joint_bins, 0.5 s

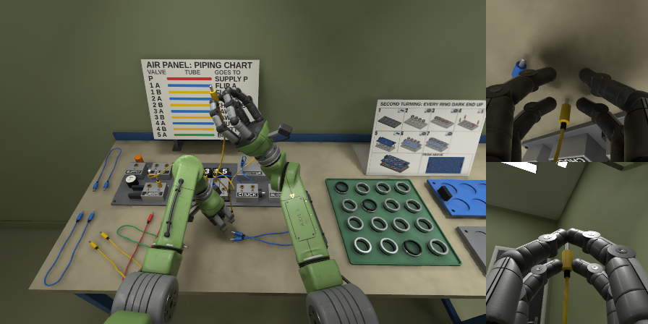R joints -12 -11 67 47 162 -73 0, 554 41 478, 19 60 78, 93 -36 5, 0, tips 18 -5 147, 18 6 148, -18 12 147, -18 -13 147. L joints -6 1 51 52 67 -132 -74, 526 71 33, -6 -31 -95, 68 68 -27, 22, tips 18 19 146, 18 -19 147, -18 -19 146, -18 19 146. Torso joints 773. Base. Head 0 46. Camera 115 0 741, 70 0 -72, 0 -100 0

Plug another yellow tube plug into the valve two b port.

128 128 128 128 128 128 128 0 128 128 128 128 128 128 128 128 128 128 128 128 122 148 115 115 122 138 125 44 128 128 128 128 128 128 128 128 128 128 128 128 128 128 128 128 128 128
